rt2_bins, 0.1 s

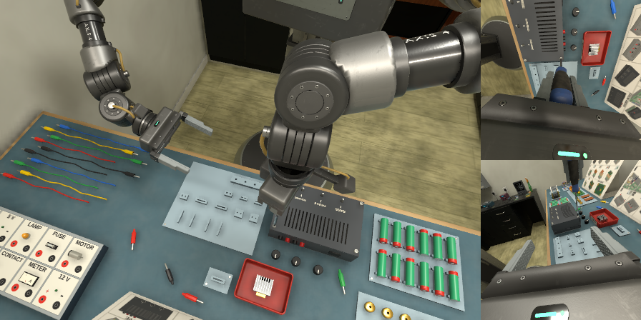R 512 -86 168, -11 96 -25, 99 12 0, 110. L 555 154 217, 0 0 -100, 100 -7 0, 29. Base. Camera 777 200 719, -45 -28 -85, -50 86 -2

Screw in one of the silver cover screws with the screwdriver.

0 128 128 128 128 128 128 1 128 128 128 128 128 128 255 128 128 128
